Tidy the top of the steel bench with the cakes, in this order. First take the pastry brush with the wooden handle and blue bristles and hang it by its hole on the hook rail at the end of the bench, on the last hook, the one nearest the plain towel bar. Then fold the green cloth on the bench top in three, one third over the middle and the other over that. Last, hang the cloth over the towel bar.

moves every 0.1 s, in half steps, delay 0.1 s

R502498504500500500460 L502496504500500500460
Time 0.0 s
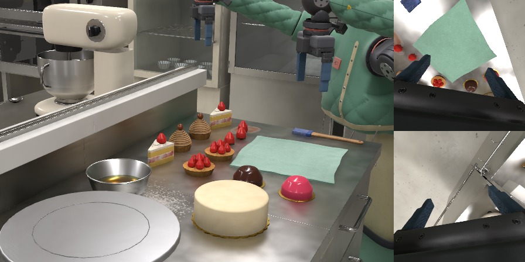C519 R506580731500600500530500405110e520540857 L574583591500600500530500405110e697559592

R509498497501502498460 L502496501500502500460
R521496483501504496460 L503496499500508500460
R540496466500508493460 L503498495500514500460e488510497
R558498450501512488476 L503498492500518500462
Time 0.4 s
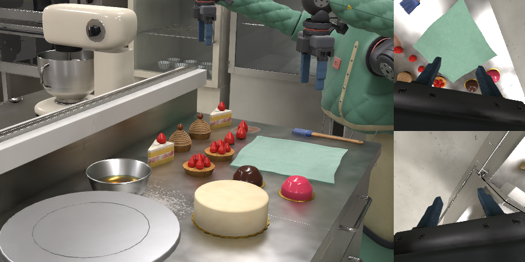C519 R509580729503600501528500404060e520540855 L574583591500600500526500404060e697560592

R569498438503516485500e495498425 L504500491500522500500
R576498431502518482500e497498418 L505498489499528502500
R581498430501520484500e498502417 L506498485500536500500
R584500429501520484500e499506415 L506498485498542499500
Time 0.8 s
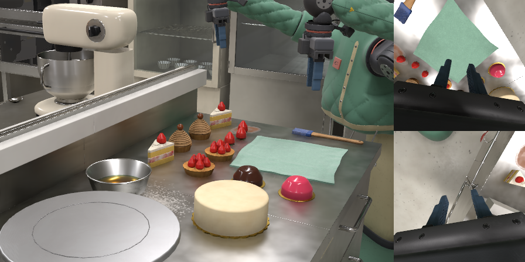C519 R524580714514599501515499401046e519538841 L575584588500600500507500400032e697562591

R581502427501518484500e502506415 L505500482498544499500
R579508426501518488500e505508414 L506500480500544500500
R579514426501518491500e508506416 L506500480500546500500
R581520427499518494500 L506500480499548502500
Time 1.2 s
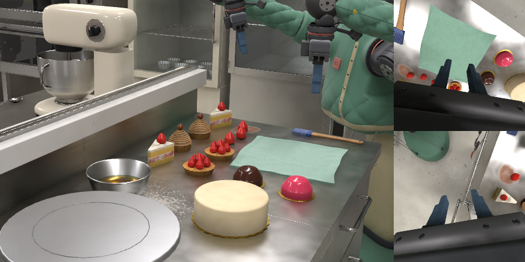C519 R542582697524597500501500400046e520538825 L576584583501600500473500404032e697563591

R577524429498518499500 L505500479499546502500
R574526429498520499500 L506500480500546500500
R575528428498520499500e520502417 L506500480500548500500
R574528429498518499500e524500415 L505500479500546500500
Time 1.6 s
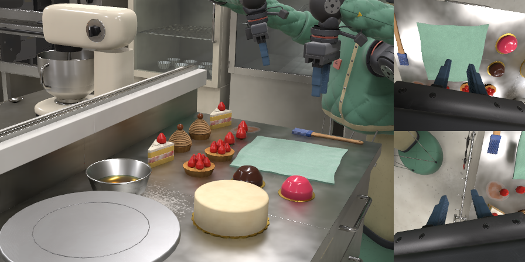C519 R559588680526597497486500401046e523537809 L577585578500600500441500420032e697565591

R577526429500518500500e528502413 L505500479498546499500
R574528429499518502500e529506414 L506500480498546499500
R574528429497518501500e532508413 L506500480500546500500
R573528431498518499500e535510413 L507500478499548502500
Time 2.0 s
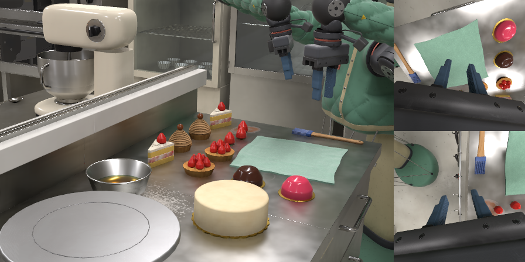C519 R575595663525597493473500404046e529535792 L578586572501600500416500446032e698566591

R566530438498516499500e533516419 L506500480499546502500
R562534440497512501500e534518421 L505500482500546500500
R555538448499510502500 L503500481500546500500
R547540455499508502500 L505500479500546500500
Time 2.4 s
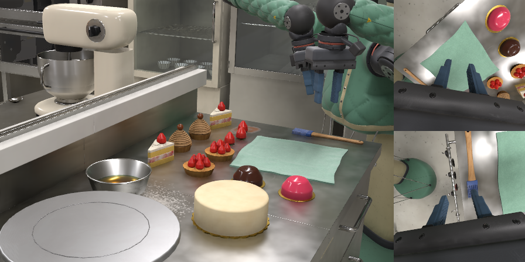C519 R590603649524597491462500407046e537536776 L578587567500600500402500479032e698567591

R544540460498506499500 L506500480498544499500
R542540463498506499500 L505498482497544501500
R538542465497506501500e528528444 L506498485499540502500
R540542466499504502500e531528444 L505498486500534500500e492492502
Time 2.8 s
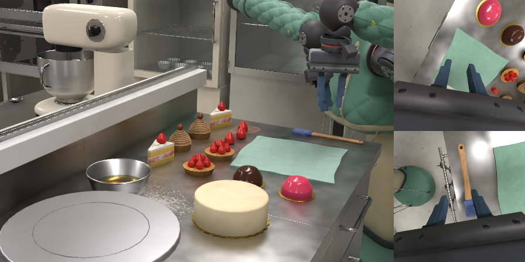C519 R599613639524597489458500409046e542540765 L579588562500600499401500514032e698567591

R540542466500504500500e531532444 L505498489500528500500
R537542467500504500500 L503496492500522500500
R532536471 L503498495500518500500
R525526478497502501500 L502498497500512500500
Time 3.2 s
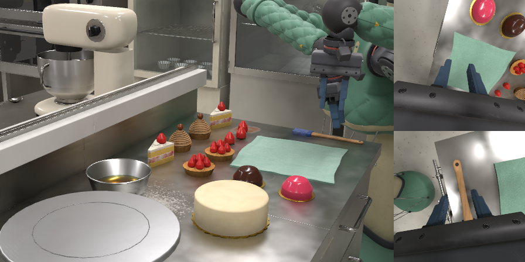C519 R607623631523597489455501411046e549544755 L580589559500600500406500533032e698567591

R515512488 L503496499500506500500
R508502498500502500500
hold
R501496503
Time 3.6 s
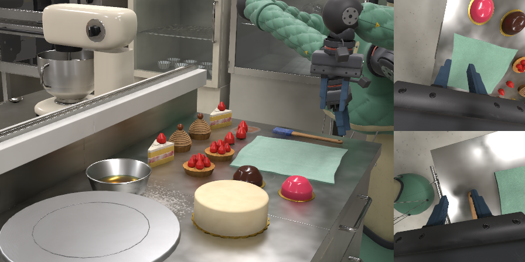C519 R610626629523597488454500411046e551546751 L580589558500600500407500537032e698567591

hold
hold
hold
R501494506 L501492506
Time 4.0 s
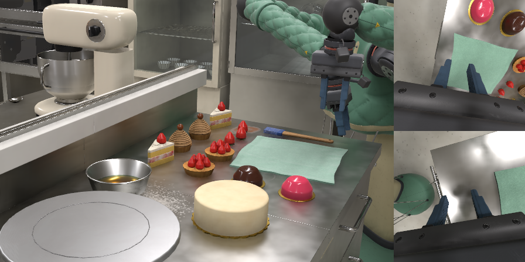C519 R610626629523597488454500411046e551546751 L580589558500600500407500537032e698567591

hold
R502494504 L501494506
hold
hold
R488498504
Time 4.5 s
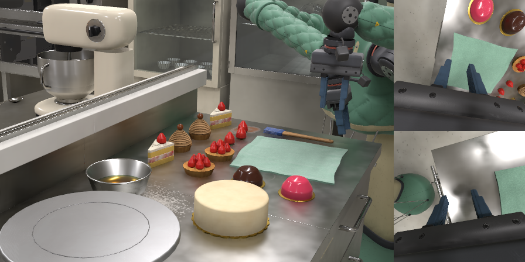C519 R610625629523597488454500411046e551546751 L580588559500600500407500537032e698567591

R471498504 L502496504
R452496506
R441496506e486522507
R436498505500498500500e486522507
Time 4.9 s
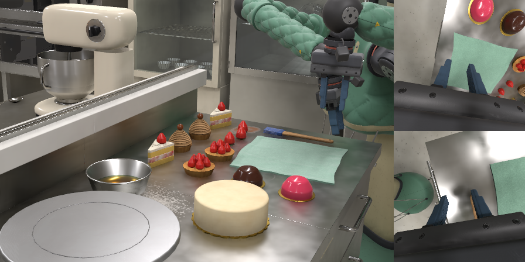C519 R604625629523597488454500411046e548547753 L580588559500600500407500537032e698567591

R441498506e488524504
R453496505
R466496504
R483496503
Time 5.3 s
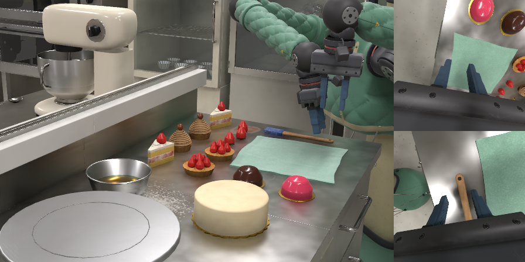C519 R591625630523597489455500411046e545549757 L580588559500600500407500537032e698567591

hold
hold
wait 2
R501500503
R501504503
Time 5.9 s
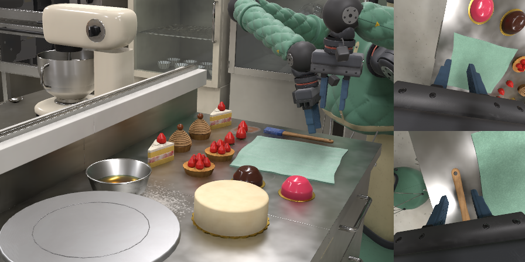C519 R588625630523597489455500411046e544550758 L580588559500600500407500537032e698567591

R501508503
R501508503500498500500
R499508504
R499508504
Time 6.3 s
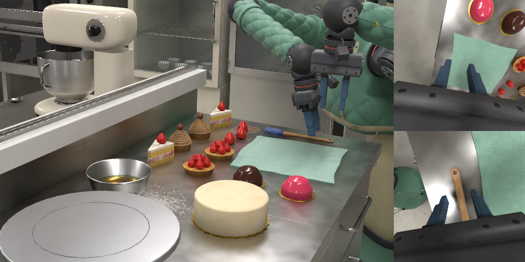C519 R588627630523597489455500411046e544551758 L580588559500600500407500537032e698567591

R501508503
R501506503
R501506503497498501500
R501508503
